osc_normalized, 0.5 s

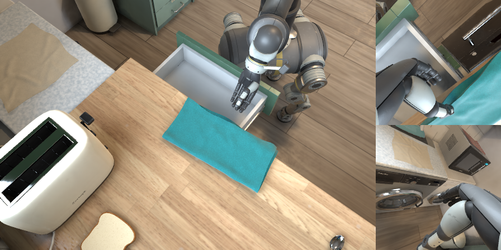R 550 23 1115, 0 0 -100, 100 0 0, 81, tips 13 -10 103, 18 89 104, 3 89 105, -11 90 102, -24 88 86. L 318 557 938, 62 70 -36, 25 25 93, 48, tips 13 -9 105, 18 -70 106, 3 -70 105, -11 -70 102, -23 -72 92. Camera 481 965 1696, -1 -43 -90, -99 9 -4

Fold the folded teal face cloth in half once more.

[0.000, 0.000, 0.000, 0.000, 0.000, 0.000, -1.00, 0.000, 0.000, 0.000, 0.000, 0.000, 0.000, 0.000, 0.000, 0.000, 0.000, 0.000, 0.000, 0.000, 0.000, 0.000, -0.238, 0.222, -0.045, 0.089, -0.052, 0.035, -0.34, 0.000, 0.015, 0.000, 0.000, -0.007, 0.000, 0.000, -0.009, 0.000, 0.000, -0.007, 0.000, 0.000, -0.014, 0.000]
